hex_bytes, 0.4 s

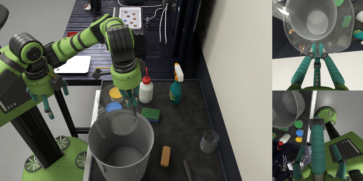R -276 588 460, 0 100 0, -70 0 -71, 102. L -14 571 454, 12 99 -9, -25 11 96, 10. Camera 1000, 0 75 66, 100 0 0

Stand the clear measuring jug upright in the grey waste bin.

8018018008008008010008087FB8097F18177F3F20
